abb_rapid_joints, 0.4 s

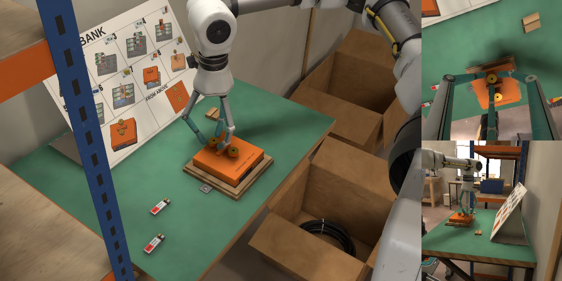R joints 112 55 -104 106 -82 87 11, 495 -215 916, 0 0 -100, -78 -62 0, 33, tips 0 -22 199, 20 11 200, -20 11 200. Torso joints 279. Camera 94 429 1582, 40 -63 -66, -85 -53 -1
MoveAbsJ [111.7,55.4,-104.4,105.9,-81.7,86.8,10.6], vmax, fine, tool0;
g_MoveTo 32.7;
Set_thumb [0.0,-22.4,199.4];
Set_index [20.2,11.3,199.8];
Set_middle [-19.8,11.1,199.8];
Set_torso [278.7];

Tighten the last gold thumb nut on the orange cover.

MoveAbsJ [110.1,55.7,-102.6,106.1,-82.6,87.4,-46.2], vmax, fine, tool0;
Set_thumb [0.0,-22.2,199.4];
Set_index [20.3,11.3,199.8];
Set_middle [-19.8,11.0,199.9];
Set_torso [279.7];
